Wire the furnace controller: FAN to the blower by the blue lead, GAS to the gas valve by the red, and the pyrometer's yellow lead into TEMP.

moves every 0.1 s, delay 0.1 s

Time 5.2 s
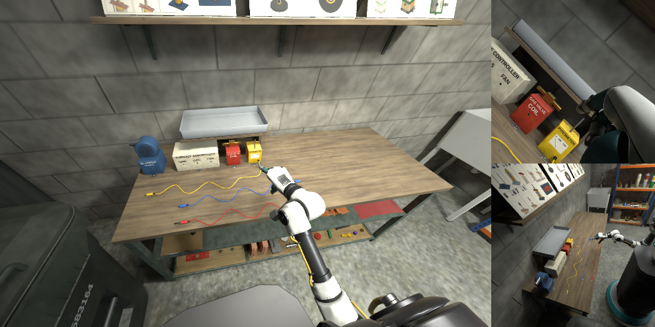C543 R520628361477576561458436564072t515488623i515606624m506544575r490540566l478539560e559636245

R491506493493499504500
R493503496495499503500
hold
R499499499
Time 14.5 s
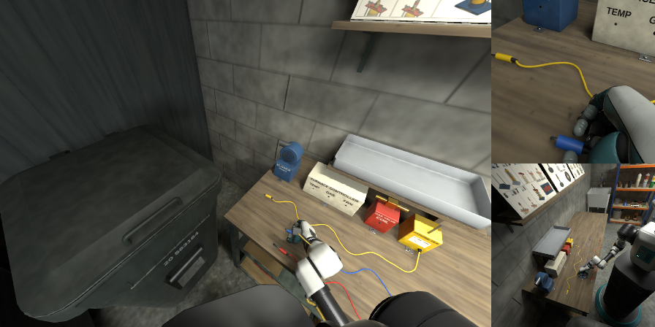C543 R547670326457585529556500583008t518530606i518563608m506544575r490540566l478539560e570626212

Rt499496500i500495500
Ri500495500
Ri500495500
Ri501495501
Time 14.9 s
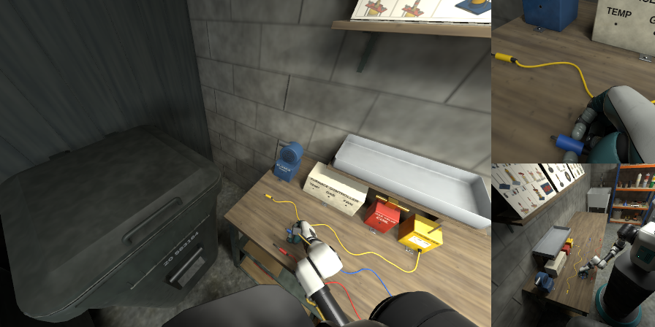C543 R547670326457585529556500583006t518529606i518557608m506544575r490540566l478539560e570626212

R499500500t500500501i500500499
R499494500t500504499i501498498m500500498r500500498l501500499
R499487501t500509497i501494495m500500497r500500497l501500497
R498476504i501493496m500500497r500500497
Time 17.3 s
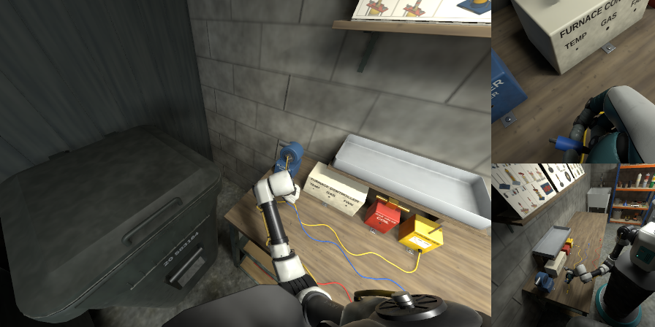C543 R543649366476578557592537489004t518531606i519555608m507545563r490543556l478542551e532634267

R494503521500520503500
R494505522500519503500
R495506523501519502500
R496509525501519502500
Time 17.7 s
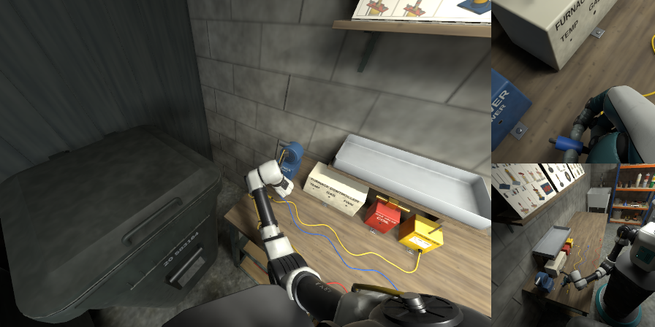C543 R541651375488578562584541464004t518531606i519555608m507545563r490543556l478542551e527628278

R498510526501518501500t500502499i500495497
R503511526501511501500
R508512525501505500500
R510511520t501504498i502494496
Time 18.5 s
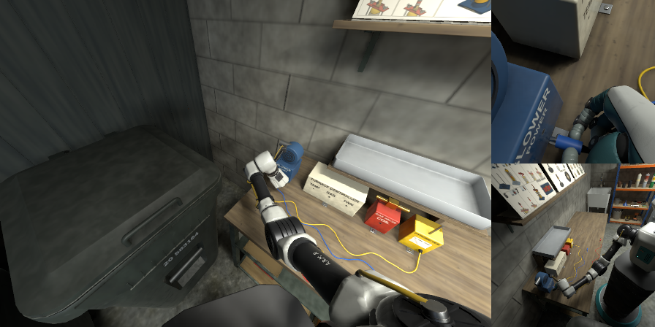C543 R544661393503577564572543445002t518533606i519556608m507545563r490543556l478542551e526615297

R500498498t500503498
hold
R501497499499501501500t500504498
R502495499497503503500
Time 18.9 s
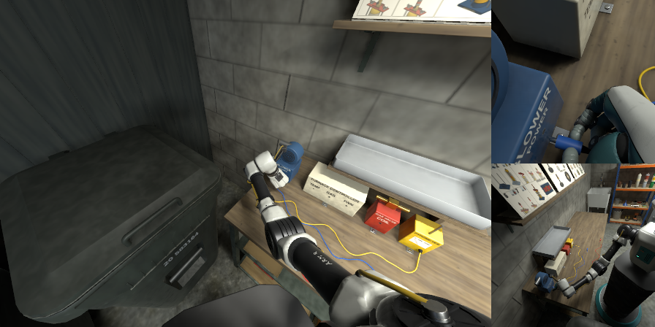C543 R545661393503577564572543445002t518533607i518556609m507545563r490543556l478542551e526615297

R502494499496504503500
R502495499496503503500
R501496500
R501497501
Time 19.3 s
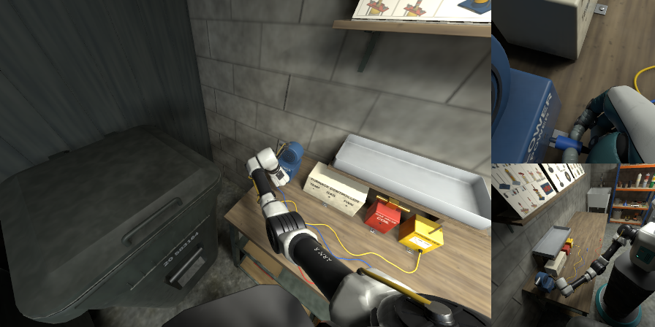C543 R545660393502580560568543440002t518533607i518556609m507545563r490543556l478542551e527612299

R502498502
R503498503
R503498503
R502498503
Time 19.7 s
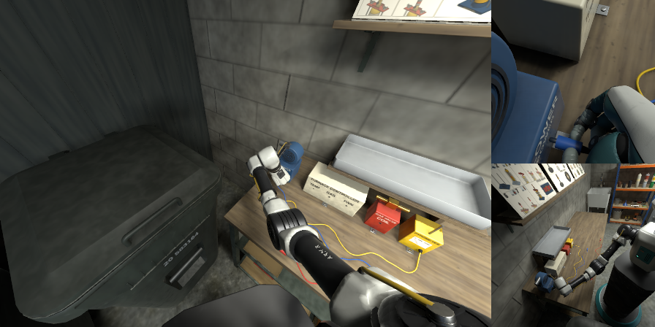C543 R546660394502580560567543440002t518533607i518556609m507545563r490543556l478542551e527611301

R502498503t501505497i502490495
R502498502t501506496i502489494
Rt501508496i502488494
Rt501509495i503487493
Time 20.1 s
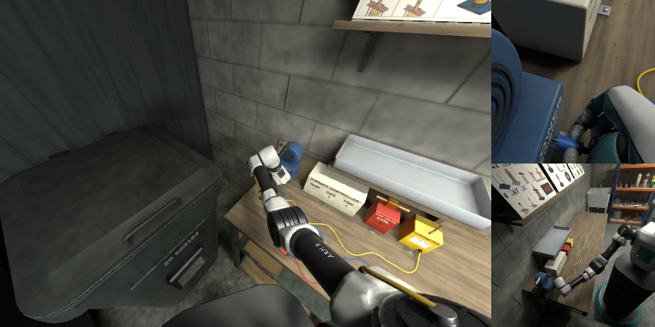C543 R547660395502580560567543440002t517533607i518556609m507545563r490543556l478542551e528610302

Ri503486492
Rt502510494
Rt502512493i503484490
R502498502t502514492i504482489
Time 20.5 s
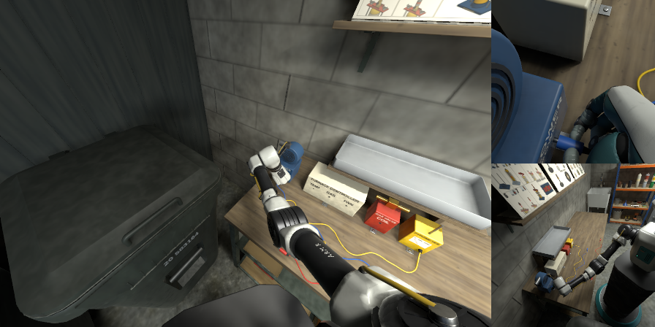C543 R547660395502580560567543440002t517533607i518556609m507545563r490543556l478542551e528610302

R504498504t502515491i504482488
R505498506
R507498507
R508497508
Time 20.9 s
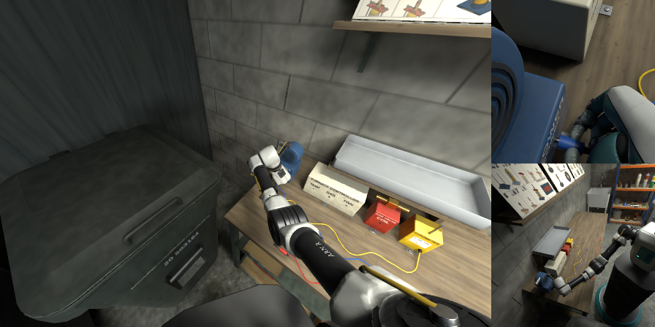C543 R548660396502580560567543440001t516534606i518556609m507545563r490543556l478542551e528609303

R508497509
R508497509
hold
R505497505
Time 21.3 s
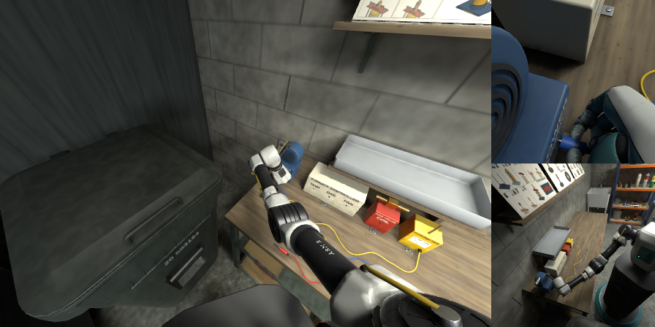C543 R549660397502580560567543440001t514534606i518556609m507545563r490543556l478542551e529608305

R503498503
R501498501
R500498499
hold
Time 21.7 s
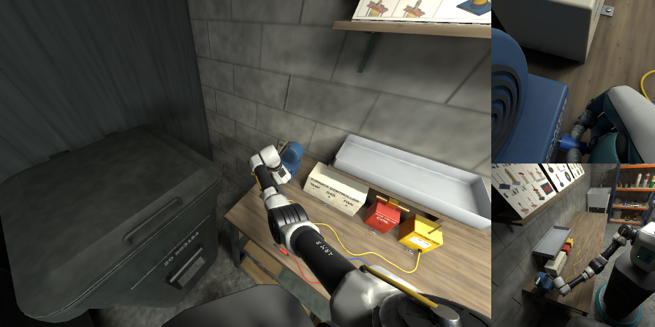C543 R548660396502580560567543440001t515534606i518556609m507545563r490543556l478542551e528609304

hold
Rt503511494i503486492
Rt501504498i501495498
Rt500499500i500501500
Rt500496500i500503500
R500499500t500494500i499504499
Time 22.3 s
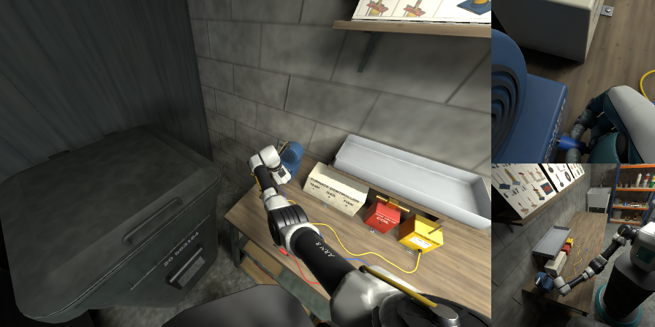C543 R548660396502580560567543440002t515534606i518557609m507545563r490543556l478542551e528609303

Rt501491501i499511499m500499505r500498504l501498502
Rt502495500i499509499m500498507r500499503l501497503
Rt502500500i500504499m500498507r500498506l500498505
Rm500500506
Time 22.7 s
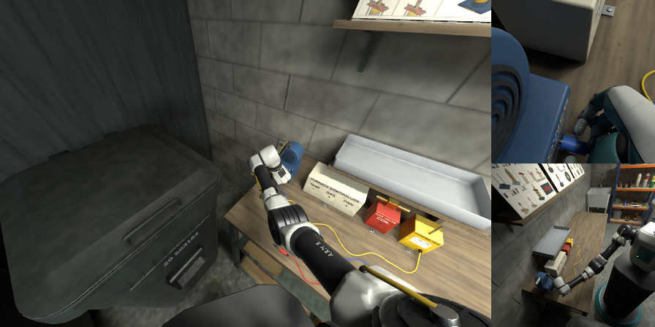C543 R548660396502580560567543440015t516525607i517567608m507543567r490542559l479540553e528609303

R496498495i500499500r500500504l500500503
R492499492m500501503r500500502
R490498490t500501500r500500502l501500502
R491497491r500500502
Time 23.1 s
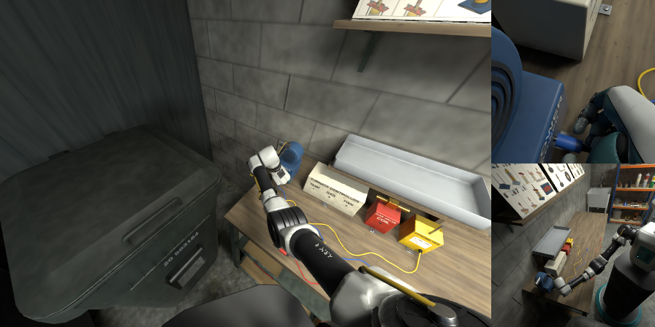C543 R546660394502580560567543440013t517527607i517566608m507543573r490541563l478539557e527610301

R494498493r500500502l501500502
Rr500499501l500500501
Rr500499501
hold
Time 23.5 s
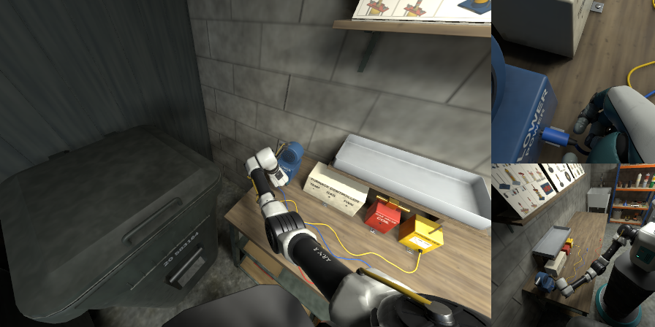C543 R544660392502580560567543440012t517528607i517566608m507544574r490540566l479539559e526613299

hold
R499499499t500501499i500498499
R499500498t501504498i501495498m500500498r500500498l500501499
Rt501504500i501495500m499500500r500501500l501500500
Ri500496501m500500501r500500501
Rt500502501i500496501r500500501l500500501
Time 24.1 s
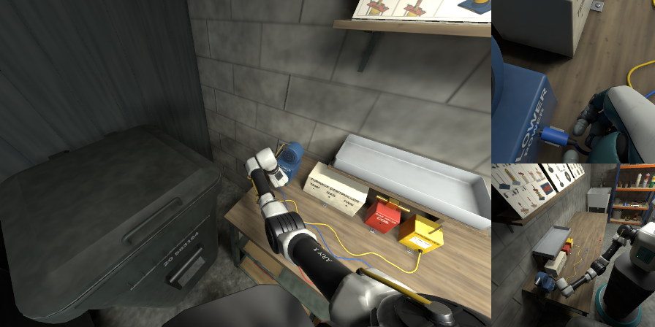C543 R544661392502580560567543440007t518531605i518562607m506543573r490540565l479539559e526613299

Rt500502500
Rt499502500
Rt500500499
Rt500503498i501495498m500500498r500500498l501500499
Rt500502500i500499500m499500500r499500500l501500500
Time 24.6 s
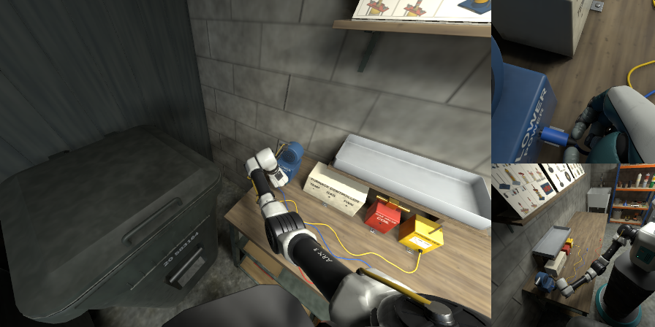C543 R544661392502580560567543440002t517534606i518559608m507543574r490540566l478539560e526613299

Rt500503499i500497498m500500499r500500499l500500499
Rt500500501i500502501m500500501r500500501l500500501
Rt500500501
R500498499
R501498500t500500501
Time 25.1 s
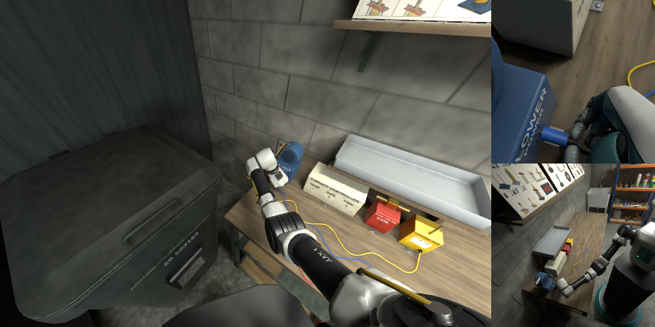C543 R544660392502580560567543440000t517536606i519558608m506543574r490540566l479539560e526613299

R502497502
R502496503
R502495504
R503495504
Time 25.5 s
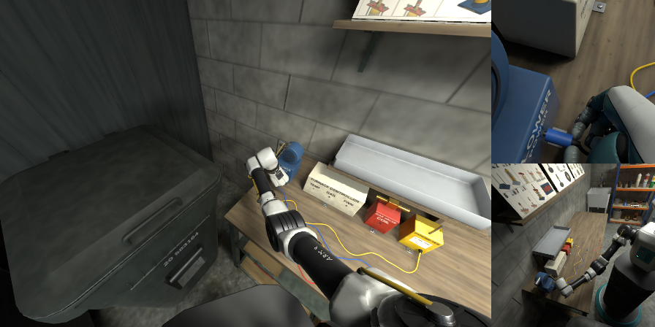C543 R545660393502580560567543440000t517536607i519559608m506543574r490540566l479539560e526612300

R503495504
R503497504t501501499i500498499
R502498504i500497499
hold
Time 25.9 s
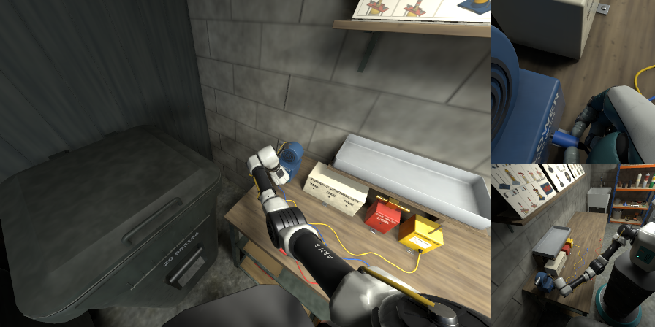C543 R546660394502580560567543440002t517535607i518560608m506543574r490540566l479539560e527610302

R500497500t501502499i500497498l500500499
R499497498t501504498i501495497m500500498r500500498l500500498
R497498496i501495498
R496498494t500501500i500499500m500500499r500500499l501500500
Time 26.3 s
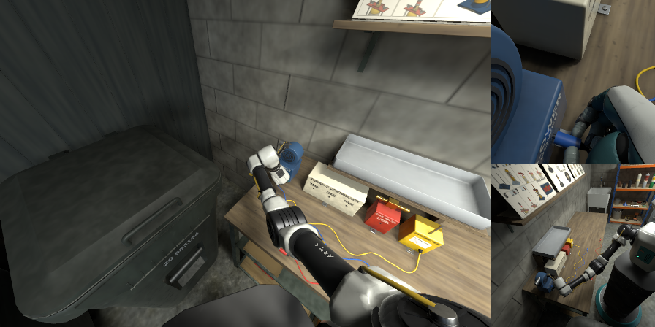C543 R546659395502580560567543440001t518535606i518559608m506543573r490540565l478539559e527610302

R495498494t499499500i499502501m500500501r500500502l500500502
R495499494t499497500i499504500m500500502r500500502
Rt499494500i499506500r500500501l500500501
Rt500493500i499507499
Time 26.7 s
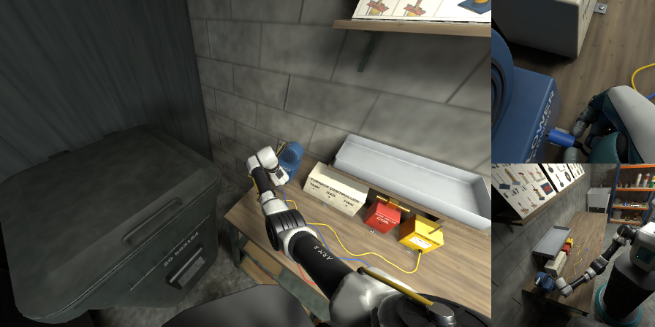C543 R545660393502580560567543440005t517533606i518562608m507543574r490540566l478539560e526611300

hold
Rt500497500i500502500
hold
hold
R500497498
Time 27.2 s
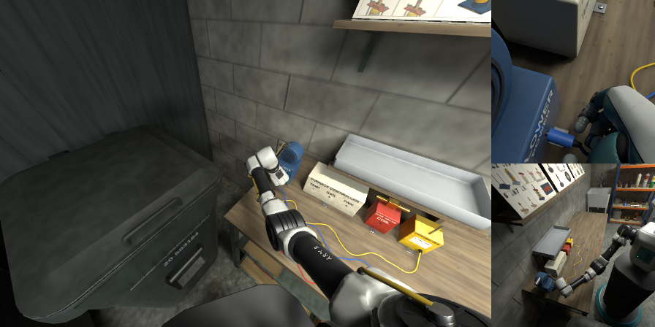C543 R545660393502580560567543440014t517527606i517568608m507543574r490540566l478539560e526612300

hold
hold
hold
R497492496
R494485492
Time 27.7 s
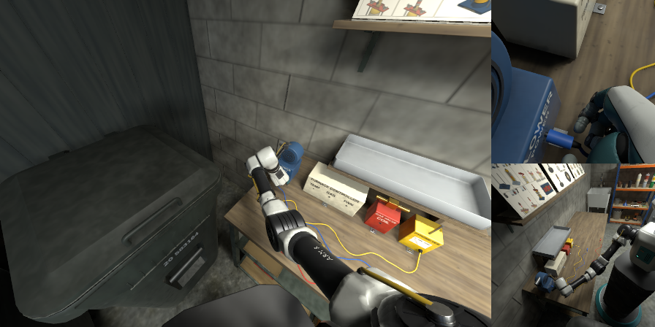C543 R545659393502580560567543440014t517526606i517568608m507543574r490540566l478539560e526612300

R489480488
R487479486
R487480484
R488484484
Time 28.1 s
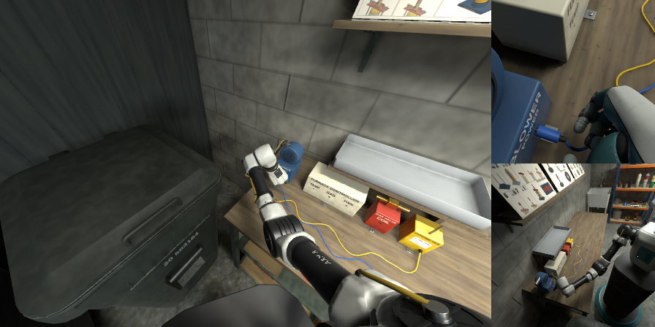C543 R541653389502580560567544440014t517526606i517568608m507543574r490540566l478539560e524614297

R493490489
hold
hold
hold
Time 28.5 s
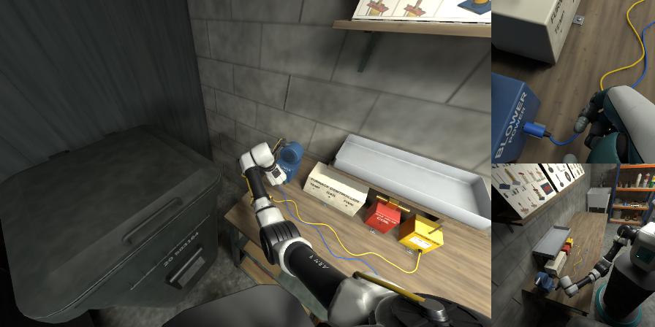C543 R538649385502580560567543440014t517526606i517568608m507543574r490540566l478539560e523616294

R499498499
hold
hold
R498498499
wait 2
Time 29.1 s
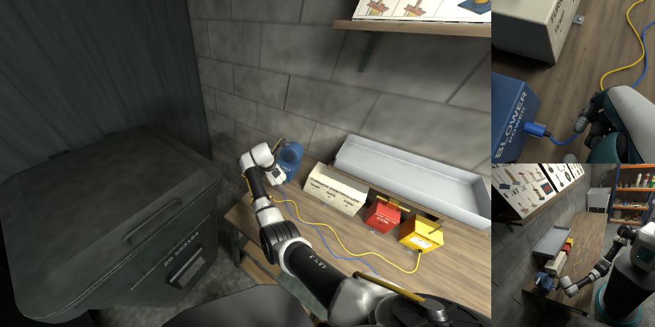C543 R538649385502580560567543440014t517526606i517568608m507543574r490540566l478539560e522616294

hold
R504502504
R509506509
R513509513
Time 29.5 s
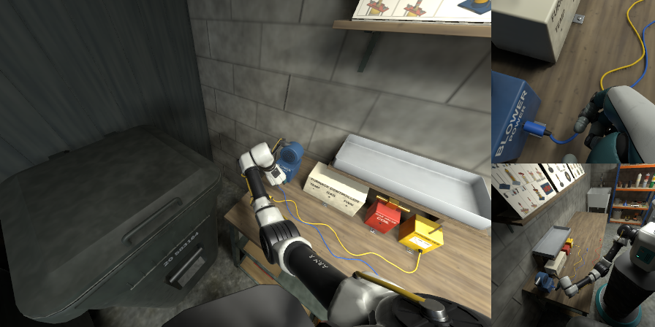C543 R538649386502580560567543440014t517526606i517568608m507543574r490540566l478539560e523616295

R514511515
R513513515
R510513513
R507511509
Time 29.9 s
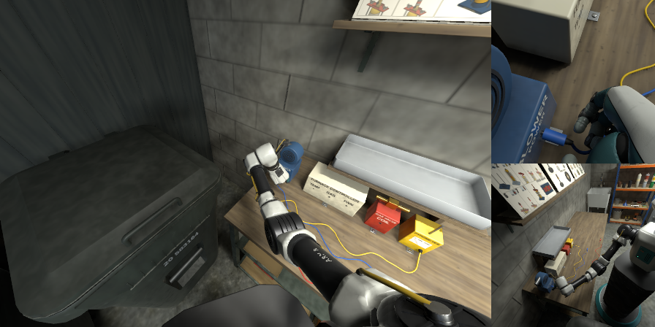C543 R544655392502580560567543440014t517526606i517568608m507543574r490540566l478539560e526612299

R505508505
R502503501
hold
hold
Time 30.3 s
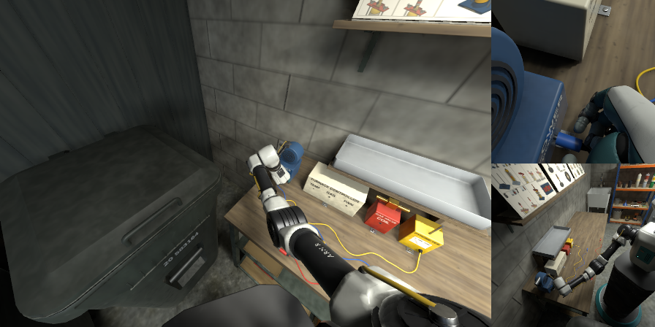C543 R546659395502580560567543440014t517526606i517568608m507543574r490540566l478539560e527610302

hold
R499501500
R499503501
hold
hold
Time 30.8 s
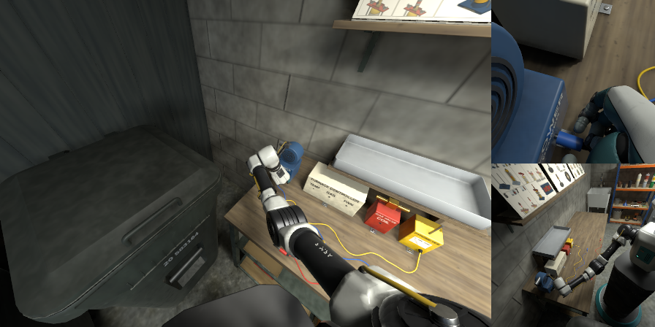C543 R546660395502580560567543440014t517526606i517568608m507543574r490540566l478539560e527609302

hold
Rt500505500i500494500
hold
Ri501494500
Ri501494499
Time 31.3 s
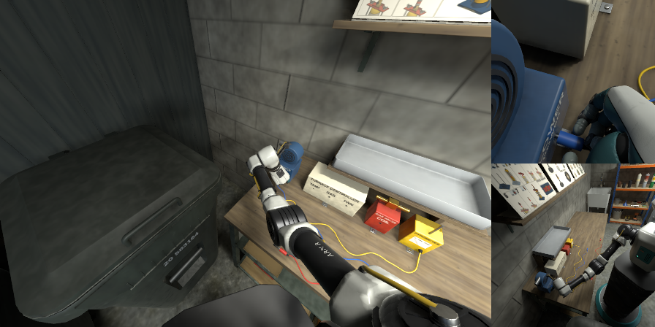C543 R546660395502580560567543440008t517530606i518564608m507543574r490540566l478539560e527609303

Ri501494500
R499498499t500502500i500500499
Rt501503500i500501499
Rt501504500
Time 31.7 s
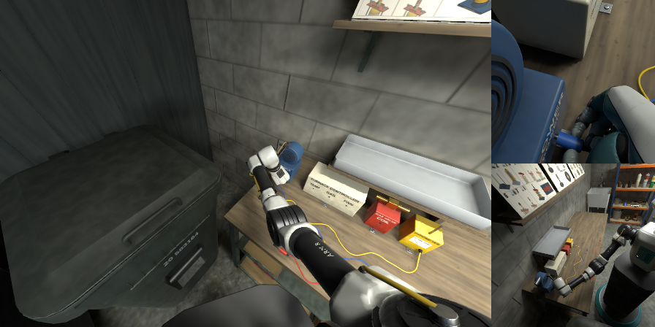C543 R546660395502580560567543440004t517532607i518559608m507543574r490540566l478539560e527609302

Rt500504500
Rt500501499i500497499l500500499
Rt500504497i501493497m500500497r500500497l501500497
Rt501508495i502489495
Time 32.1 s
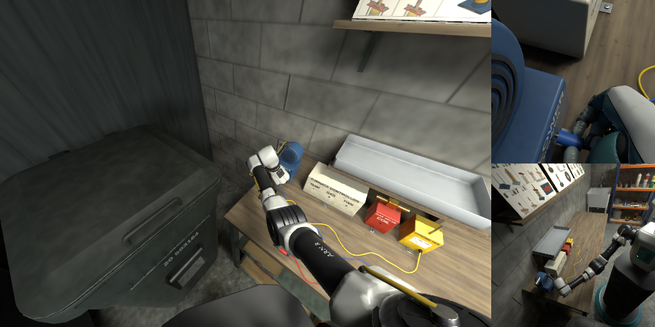C543 R546660395502580560567543440002t517535607i518561608m507543574r490540566l478539560e527609303

Rt501509495i502490495m500500497r500500497l501500497
Rt501506497i501493497m500500497r500500497l501500497
Rt501503498i501496498m500500497r500500497
Rt501504498i501495498m500500497r500500497l500500498
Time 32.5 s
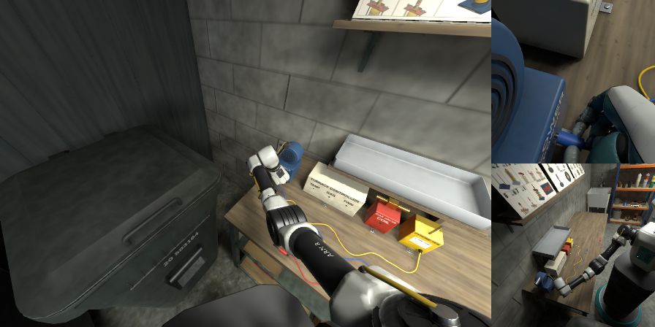C543 R546660395502580560567543440001t518535606i518559607m507544570r490540562l479539556e527609302

R501497500t500506497i501494497m500500497r500500497l500500498
R502496502m500500497l500500498
R504495503i501493497m500500497r500501498l500501498
R504495504t502508497i502492496m500500497r500501498
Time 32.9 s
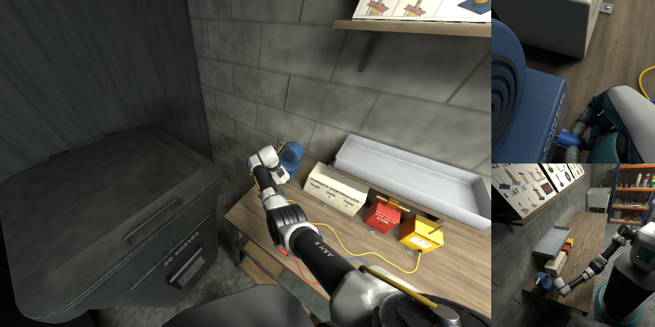C543 R546660396502580560567543440001t517535605i518559607m507544566r490540559l479539553e527609303

R505496506t502509496i502490495m500501498l500501499
R506496507t503511495i502489494r499501499l500501499
R507495507t503512495i502488494m500501499
R506495507t503513494i503486493r500501499l500501499
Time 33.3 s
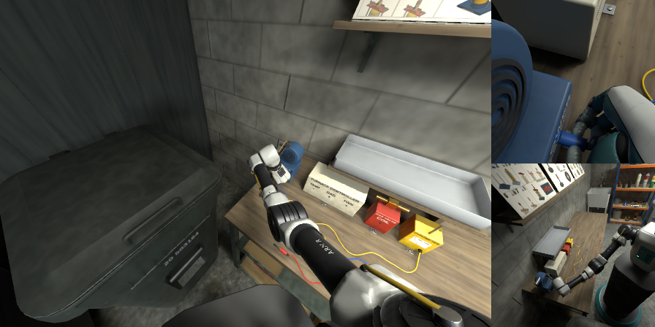C543 R548660397502580560567543440001t516536605i518559607m507544563r490541557l478541552e528607305

Rt504513493i503486492r500502499
hold
R503496503t504513494
R501496501
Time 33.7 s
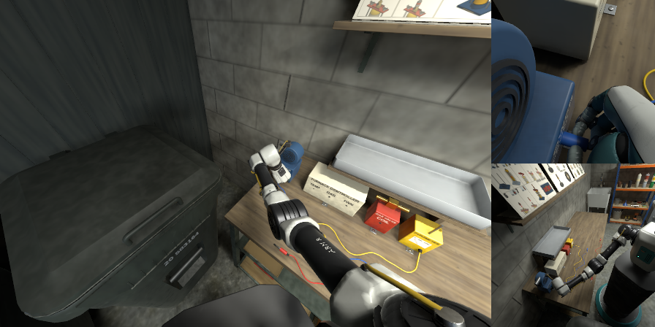C543 R548660398502580560567543440000t515537604i518559607m507545563r490543556l478542551e528606306

R500496499
R498497497
hold
R499497498
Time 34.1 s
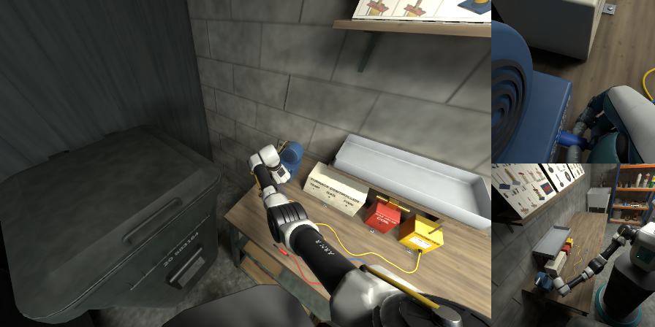C543 R547660397502580560567544440000t516536605i518559607m507545563r490543556l478542551e527608304

Rt503509496i502489495
Rt502505498i501493497
hold
Rt502504498i501494497l500500501
Rt501499500i500500499m500499505r500498503l501498502
Rt501493502i499506500m500499509r500499505l501498505
Rt500492501i499508500m499501508r500498506l501498507
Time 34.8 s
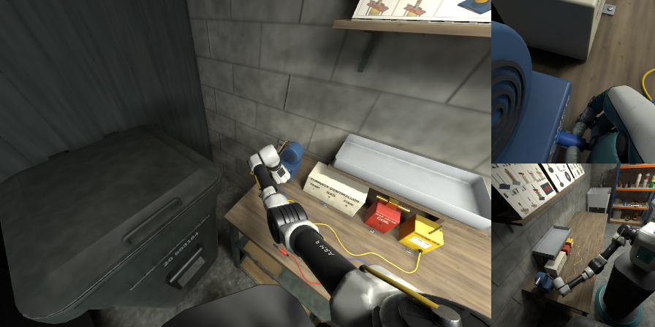C543 R547660396502580560567543440002t517535605i518560608m507544564r490542557l478541552e527608304

Rt500492501i499507500m499500506
Rt500497500r500500502l500500504
Ri500501500m500499503r500500502
Rr500500502
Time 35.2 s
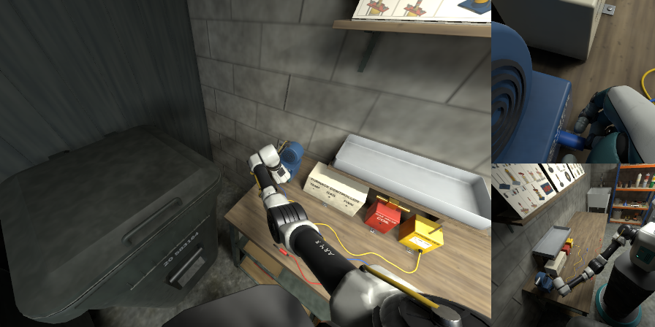C543 R547660396502580560567543440015t517526607i517568608m506544573r490541563l479539559e527608304

R498496497r500500502
R496490494r500500502
R492484489
R489480485
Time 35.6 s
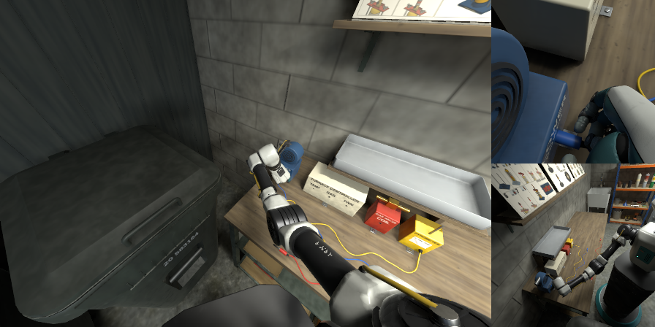C543 R546657395502580560567544440014t517526607i517568608m506543575r490541566l479539560e527609303

R487479483
R488481483
R491486487
hold
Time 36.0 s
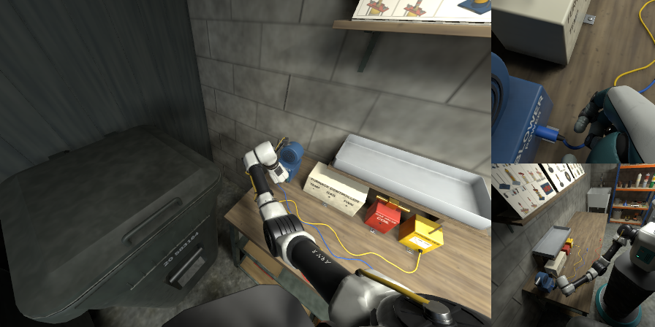C543 R542650389502580560567544440014t517526607i517568608m506543575r490541566l479539560e525614298

R498497498
hold
hold
B499500500
B493497496
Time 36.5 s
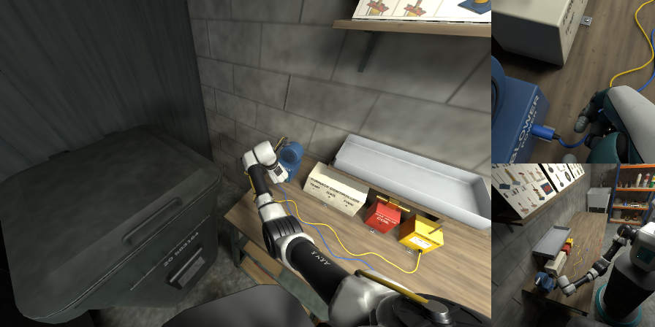C543 R541649388502580560567543440014t517526607i517568608m506543575r490541566l479539560e524614297

B481492490
B468488483
B459485478
B454483475
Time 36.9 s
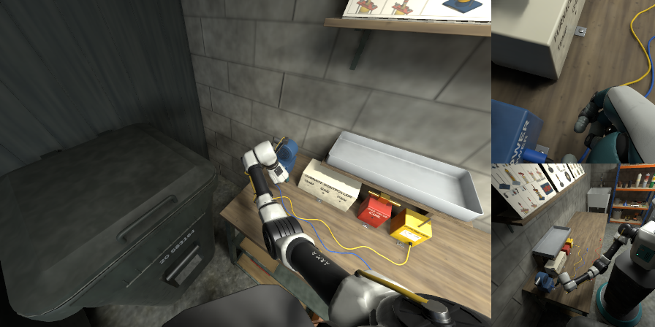C544 R542650387502580560567543440014t517526607i517568608m506543575r490541566l479539560e526615294

B454482475
B459484478
B468488483
B480492489
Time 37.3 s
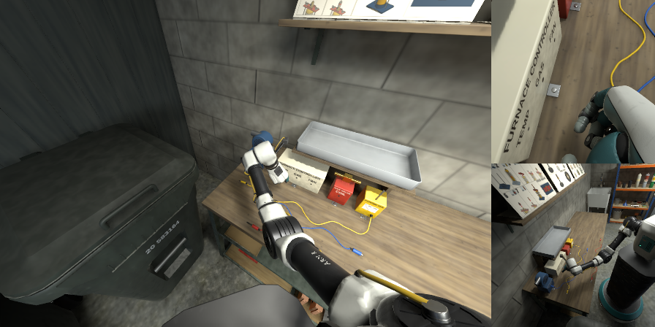C543 R540649389502580560567544440014t517526607i517568608m506543575r490541566l479539560e523615298

B491496495
B492496495
B484491490
B472485484
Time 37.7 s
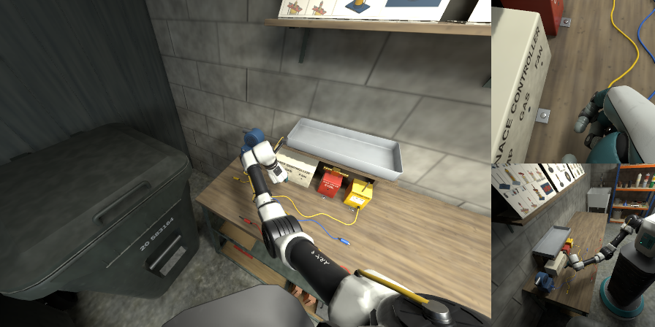C543 R541649388502580560567543440014t517526607i517568608m506543575r490541566l479539560e524614297

B464480480
B459478477
B458478476
B462480478
